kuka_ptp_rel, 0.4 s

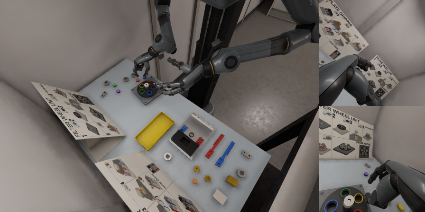R joints -3 23 -57 102 -41 -76 113, 437 -88 997, 31 11 -94, 74 -65 17, 12, tips 18 26 123, 25 66 124, 6 44 74, -13 40 65. L joints -28 49 -18 131 -1 -9 135, 470 180 1231, 44 -89 -9, -84 -45 29, 96, tips 17 13 122, 29 -106 123, 6 -107 125, -18 -107 121. Torso joints 931. Camera 718 485 1643, -29 -44 -85, -77 64 -6

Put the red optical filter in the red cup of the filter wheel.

R: PTP_REL {A1 -3.66, A2 6.51, A3 5.46, A4 -1.40, A5 8.37, A6 9.27, A7 7.31}
R: GRIP(21.8)
R: SET_thumb({thumb_x 0.1, thumb_y -1.0, thumb_z -0.2})
R: SET_index({index_x -0.3, index_y 2.2, index_z -0.2})
L: PTP_REL {A1 0.00, A2 0.08, A3 0.06, A4 -0.13, A5 0.10, A6 0.16, A7 0.03}
